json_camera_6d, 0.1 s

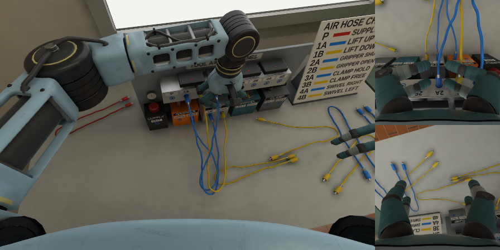R 449 58 460, 0 51 86, -100 0 0, 112, tips 19 -66 131, 19 66 131, -19 66 131, -19 -66 131. L 94 -65 547, 0 48 88, -99 13 -8, 22, tips 19 20 109, 19 -18 109, -19 -19 109, -19 19 109. Base. Head 0 60. Camera 617, 0 -50 -86
{"right": {"position": [0.449, 0.058, 0.460], "rotation": [0.003, 0.863, -0.505, -1.000, 0.003, -0.001], "gripper": 0.112, "thumb": [0.019, -0.066, 0.131], "index": [0.019, 0.066, 0.131], "middle": [-0.019, 0.066, 0.131], "ring": [-0.019, -0.066, 0.131]}, "left": {"position": [0.094, -0.065, 0.547], "rotation": [0.149, 0.867, -0.476, -0.989, 0.129, -0.076], "gripper": 0.022, "thumb": [0.019, 0.020, 0.109], "index": [0.019, -0.018, 0.109], "middle": [-0.019, -0.019, 0.109], "ring": [-0.019, 0.019, 0.109]}, "base": [0.000, 0.000, 0.000], "head": [-0.002, 1.040]}

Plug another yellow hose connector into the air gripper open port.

{"right": {"position": [0.448, 0.057, 0.460], "rotation": [0.004, 0.863, -0.505, -1.000, 0.004, 0.000], "gripper": 0.112, "thumb": [0.019, -0.066, 0.131], "index": [0.019, 0.066, 0.131], "middle": [-0.019, 0.066, 0.131], "ring": [-0.019, -0.066, 0.131]}, "left": {"position": [0.094, -0.046, 0.521], "rotation": [-0.120, 0.866, -0.486, -0.993, -0.104, 0.060], "gripper": 0.029, "thumb": [0.019, 0.023, 0.108], "index": [0.019, -0.022, 0.109], "middle": [-0.019, -0.022, 0.109], "ring": [-0.019, 0.023, 0.109]}, "base": [0.000, 0.000, 0.001], "head": [-0.002, 1.039]}
